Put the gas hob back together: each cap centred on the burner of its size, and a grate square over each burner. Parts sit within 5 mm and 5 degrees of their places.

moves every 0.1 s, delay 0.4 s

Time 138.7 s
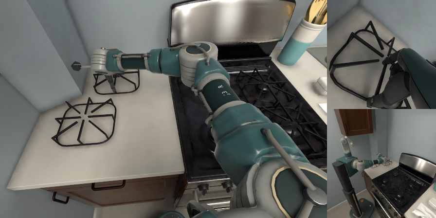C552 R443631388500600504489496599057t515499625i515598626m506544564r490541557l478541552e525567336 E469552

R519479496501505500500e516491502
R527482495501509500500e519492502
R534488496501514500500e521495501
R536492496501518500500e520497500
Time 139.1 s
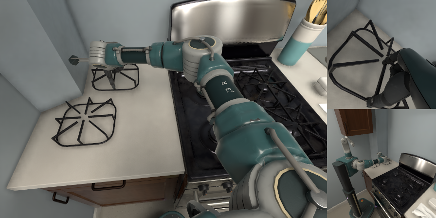C552 R445624388500600504489496599057t515499625i516598626m506545563r490542556l478542551e527563337 E469552

R535496496501519500500e516497500
R533498494501519499500
R533497494501520499500
R533497494501520499500
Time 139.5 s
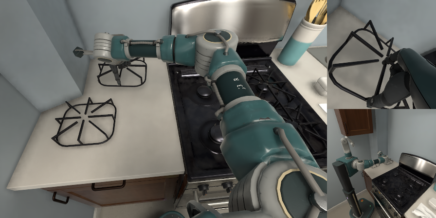C552 R455617387500600504501496600057t515499625i516598626m506545563r490543556l478542551e535560338 E469552

R532497495500520500500
R531498495500520500500
R530498496501519499500
R529498496501519499500
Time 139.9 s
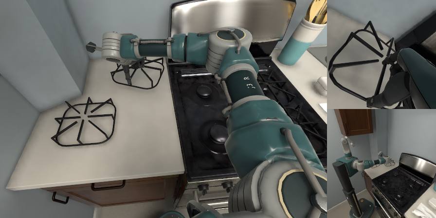C552 R470616386501600504529496596057t515499625i516598626m506545563r490543556l478542551e542559338 E469552

R529497496501519499500e508498499
R530498496500520499500
R530498495500520499500t503549495i501460500
R531498495500520499500
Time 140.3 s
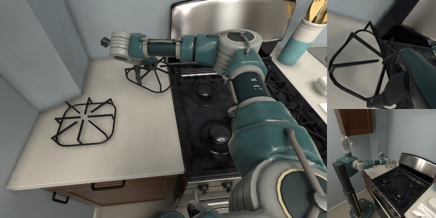C552 R483616385502600504555496584057t515499625i516598626m506545563r490543556l478542551e548560337 E469552

R531498495501519499500e510500498
R532498495501519499500e511492498
R533498494501519499500e512485498
R534498493500520499500e513485497
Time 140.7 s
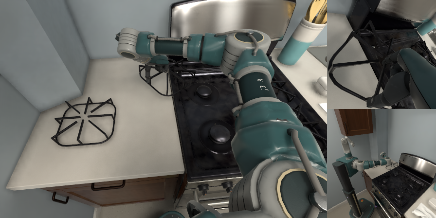C552 R496616384503600503576496565057t515499625i515598626m506545563r490543556l478542551e552560336 E469552

R536497493500520499500
R538498494500519499500
R540504493500515499500
R538508493500510499500
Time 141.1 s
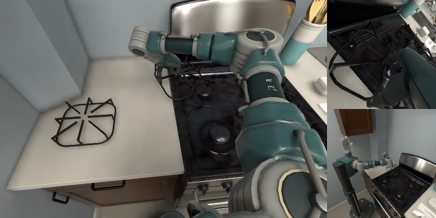C552 R509616382504600502591496541057t515499625i514598626m506545563r490543556l478542551e558557335 E469552

R529512494500505499500
R517515497
R507515498
R502512498
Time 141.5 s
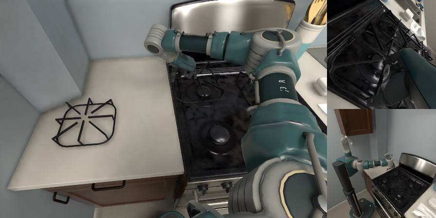C552 R525618381504600501599496516057t515500626i514598626m506545563r490543556l478542551e567557332 E469552

R500505498
Re495485504
hold
hold
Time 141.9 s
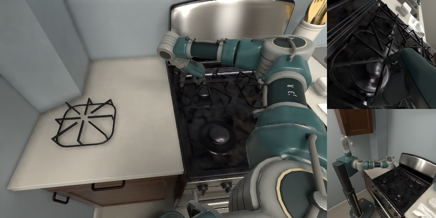C552 R533624380504600500599496511057t515500626i514598626m506545563r490543556l478542551e572560330 E469552

R501500498t502541491i504459496
R501502499t498493501i499500499m500499508r500497507l501498506
Rt497480503i498511499
R499500498t498476504i498518500r500498506
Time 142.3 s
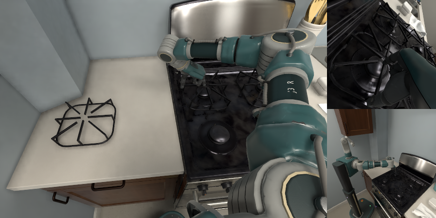C552 R533625380504600501599496511045t516507627i514590627m506545563r490543556l478542551e571556331 E469552

Rt499479501i499518500
Rt500482500i500517500m500500502r500500502l500500502
Rt500488500m500500504r500500502
Rr500500502l500500502
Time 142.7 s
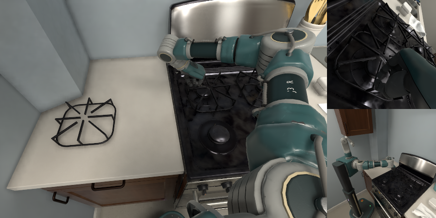C552 R534626380505600501599495511002t516535623i516561626m506544569r490541561l479540555e571556331 E469552

Rr500500502
Rt500501500i500499500
R502499498t500496500i500504500
R506500499500499500500t500490500i500510500
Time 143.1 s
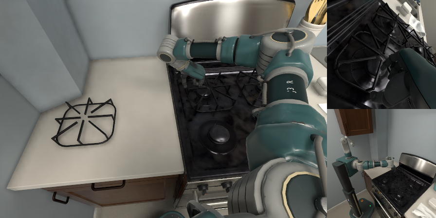C552 R534626380505600501599495511036t515512624i515582625m506544572r490540564l479539558e571556331 E469552

R509500499500498500500t500485500i500515500
R510501500500498500500t500483499i500516499
R510500500500498500500t500487498i500512498
R509500500
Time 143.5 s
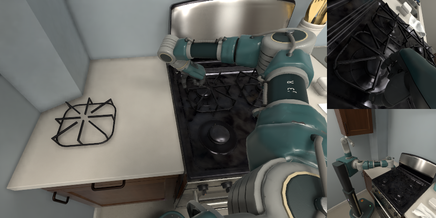C552 R535626380505600501599495511041t515508625i515586625m506544575r490540566l478539559e571556331 E469552

R506504499500499500500
R502509499
R501511499
R500511500
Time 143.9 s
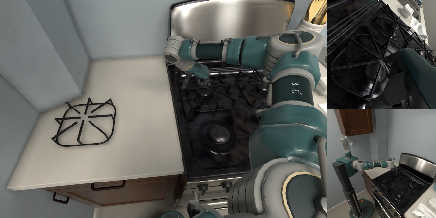C552 R539626380505600500599495514069t515490623i515604624m506544575r490540566l478540559e574556329 E469552

R500508499
R499505498
hold
hold
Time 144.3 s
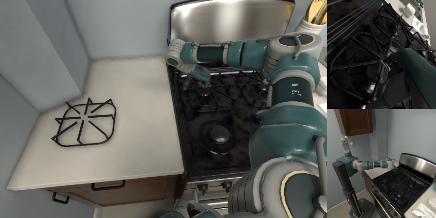C552 R540630381505600500599495515070t515488623i515603625m506544575r490540566l478540559e575557329 E469552

Rt500504501i500501500
Rt500512502i500499500
R500500498t500517501i500499500
Rt500515501i500501500
Rt500502500i500495501
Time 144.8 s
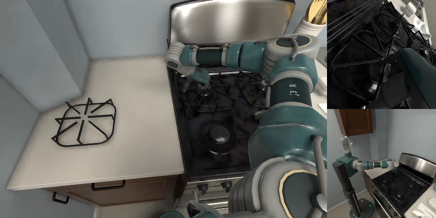C552 R540632381505600500599495515070t515488623i515603625m506544575r490540566l478540559e575558329 E469552

Rt500517502i500473504m500500498r500500498l500500499
R500499499t502534498i502454501m500500497r500500497l501500497
Rt503548494i503448497m500500497
Rt503550493i503452496m500500497r500500497
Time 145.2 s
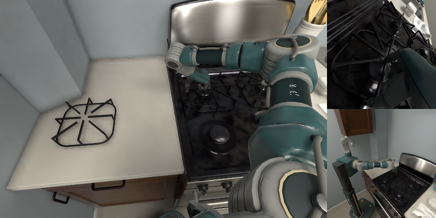C552 R540632380505600500599495515058t515501624i515605624m506544575r490540566l478540559e575558329 E469552

Rt503551492m500500497r500500497l500500498
Rm500500497l500500498
Rt503549493m500500497r500500497l500500498
R500499498m500500497l500501498
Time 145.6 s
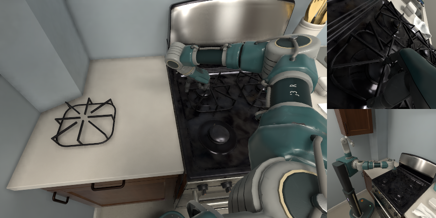C552 R540632381504600500599496515056t515499625i515596626m506544572r490540563l479540557e575558329 E469552

Rm500500497r500501497l500501498
hold
Rm500500497l500501498
Rr499501498
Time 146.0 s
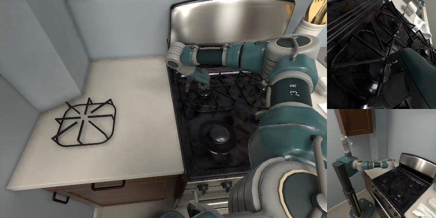C552 R540632381504600500599496515056t515500625i515597625m506544568r490540560l479540554e575558329 E469552

hold
R500499497m500501499r499501499
hold
hold
hold
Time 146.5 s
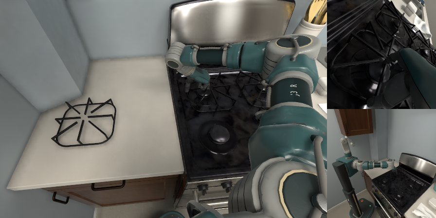C552 R540632380504600500599496515056t515500625i515597626m506544564r490542557l478541551e575558329 E469552

R499496498
R497493498
R494492499501501499500
R491493499501502499500
R489496499500502499500e489496506
R489497499500502499500
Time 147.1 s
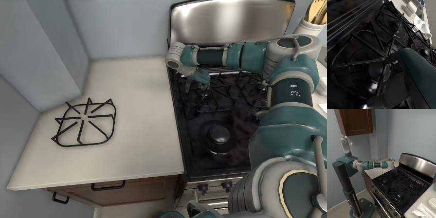C552 R540632380504600500599496515056t515500625i515597626m506545563r490542556l478541551e575558329 E469552

R492500499
R495503498500501499500
R498503498
R498501498t502545494i503456497r500501499
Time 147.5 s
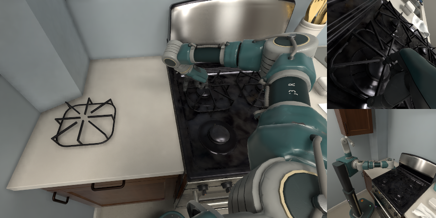C552 R537630380504600500599496513056t515500625i515597626m506545563r490542556l478541551e573557330 E469552

Rt501536498i502465500
R499501498t501524500i502477502
Rt500509501i500492501
R500500499t501500500i500501500r500499500
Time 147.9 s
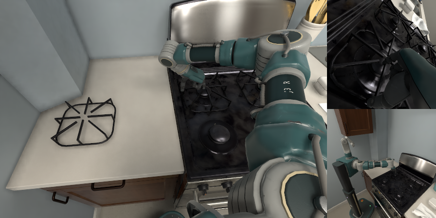C552 R534631380504600500599496511056t515500625i515597626m506545563r490542556l478541551e570557331 E469552

R501499499t500499500i499502500
Ri500502500
Rt500499501i500502500
hold
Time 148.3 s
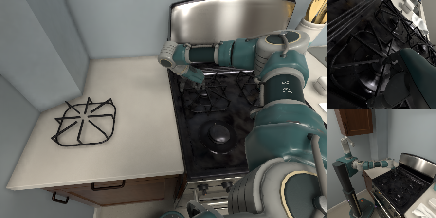C552 R534632380505600500599495511058t515498625i515597626m506545563r490543556l478541551e570557332 E469552

hold
Rt501503500
Ri500499500
Rt501503500
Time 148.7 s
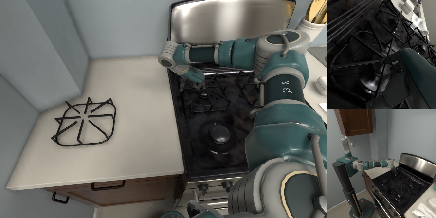C552 R534632380505600500599495511063t514495624i515600625m506545563r490542556l478541551e570557331 E469552

Rt500503500
hold
hold
R500491498
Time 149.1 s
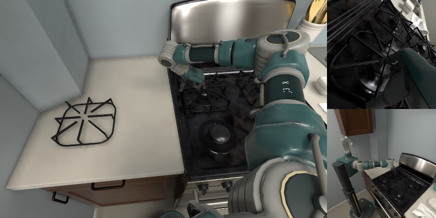C552 R534631380505600500599495511063t515495625i515601625m506545563r490542556l478541551e570557331 E469552

R498482497t500503501
R489471494501495501500
R477467489500490500500t501504501i500499501
R465475481500485500500t500496500i500501500m500499504r500499502l500500502
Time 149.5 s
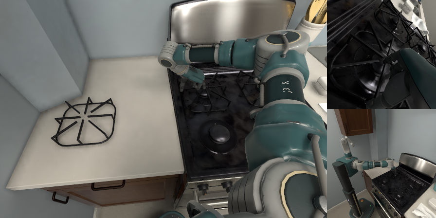C552 R535631380505600500599495511062t515496624i515601625m506545563r490542556l478541551e570557331 E469552

R456487476500482500500t500494499m500498507r500499506l500499503e485492506
R453495475500481500500t499493499i500502500m500498508r500499505l501498506
R454498475500481500500t500495499i501502500m500500506
R457500475499480500500m500501504r500501504l500500503
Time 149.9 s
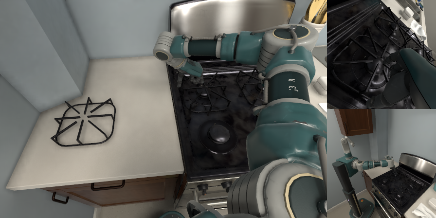C552 R528620377505600501598495521059t515499625i515600625m506545563r490542556l478541551e570554331 E469552

R459500476500480500500t500498499i500502499m500501503l500500502
R459500477500481500500l500500502e478497506
R458500477500481500500r500500502e476496506
R458500478500481500500t500499500i500501500e475498506
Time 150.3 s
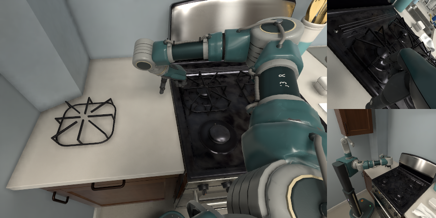C552 R510618367504600502588495547067t515491624i515602625m506543572r490540561l479539557e564552334 E469552

R459500478500480501500t500502501i500498501r500499501e475499504
R460501478499480501500t500499500i500501500r500499501e474499503
R460500478499481500500t500501500i500499500e475500503
R459498479500481500500t500498499i500502499e472498502
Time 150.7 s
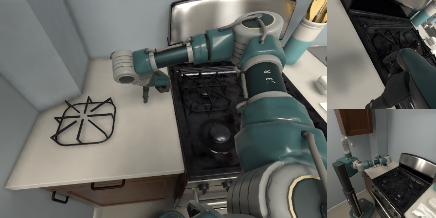C552 R493618357504600503572495570069t515490623i515604624m506544574r490541565l478540559e553551336 E469552

R459501477500480500500e472500501
R458501477500480501500e470500499
R456499477500481501500e471499499
R455500476500481500500e467498497
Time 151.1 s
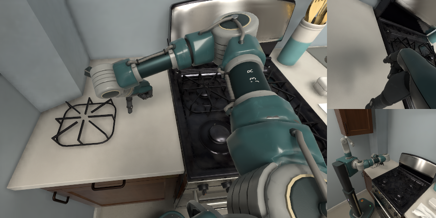C552 R476619349503600503549496587069t515490624i515603624m506544574r490540566l478540559e542552338 E469552

R454500475500480500500
R452499475500481501500
R451499474500482501500
R451502474500486501500e460502489
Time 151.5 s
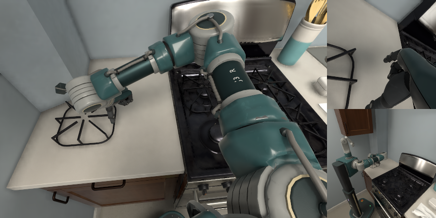C552 R458619339502600504523496597071t515488623i515605624m506544574r490540566l478540559e529550338 E469552

R454505475500490500500
R466510481
R480513489
R492509495500500501500
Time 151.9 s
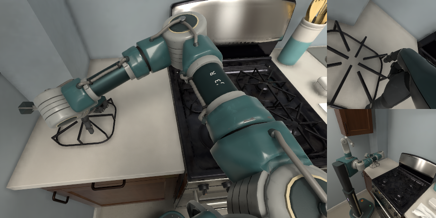C552 R438619329501600504496496600071t515488623i515605624m506544574r490540566l478540559e514550335 E469552

hold
hold
hold
hold
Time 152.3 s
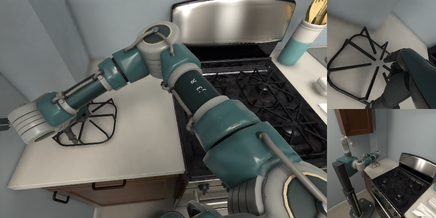C552 R426624323501600504490496599071t515488623i515605624m506544574r490540566l478540559e502554330 E469552

hold
R500500499
R500500500
hold
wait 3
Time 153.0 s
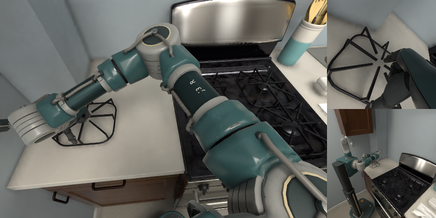C552 R426624322500600504490496599071t515488623i515605624m506544574r490540566l478540559e501554330 E469552

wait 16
R499504498
R499508497
R499511497
R500512499
R500512499
R500510499
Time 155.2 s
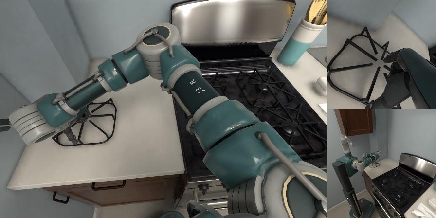C552 R426624323500600504490496599071t515488623i515605624m506544574r490540566l478540559e501555330 E469552

R500506498e498501499
R500503498
hold
hold
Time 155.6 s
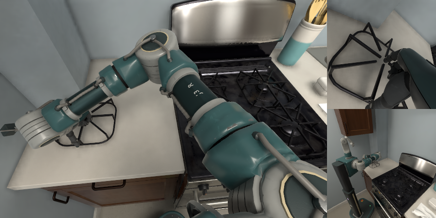C552 R426630322500600504490496599071t515488623i515605624m506544574r490540566l478540559e500558330 E469552

Rt500508502i500491502
Rt500514502i500485502
Rt500517501i500483501
R500500499t500512500i500500501
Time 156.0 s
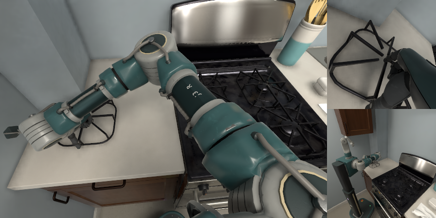C552 R426632322500600504490496599071t515488623i515605624m506544574r490540566l478540559e500558329 E469552

Rt501516502i501483502m500500499r500500499
Rt501532500i502463499m500500497r500500497l501500498
Rt502546496i504445493
Rt502550495i503452493m500500497r500500497l501500497
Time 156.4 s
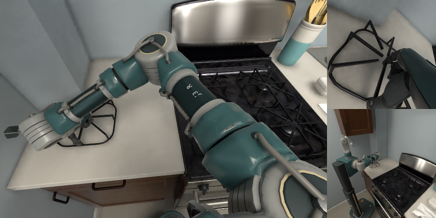C552 R426632322500600504490496599058t515497624i515596625m506544574r490540566l478540559e500558329 E469552

R500499498t503552493i504453492m500500497r500500497
Rm500500497r500500497l500500498
R500499498t503551494m500500497r500500497l500500498
hold
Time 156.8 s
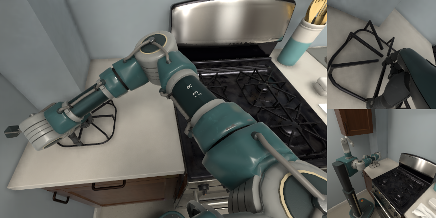C552 R426632322500600504490496599057t515497624i515593626m506544571r490540564l479540557e500558329 E469552

Ri503451492m500500497r500501497l500501498
hold
Rm500500497r500501498l500501498
hold
R500498499i504451493m500501498r500501498l500501498
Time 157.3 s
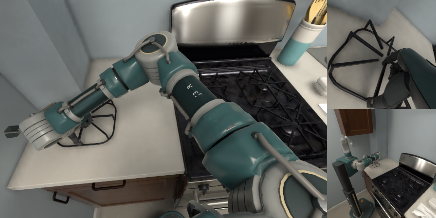C552 R426632322500600503490497599056t515498625i516595625m506544567r490540560l479540554e500558329 E469552

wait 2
R499493498r499502499
R499487498
R499482499
R500479499
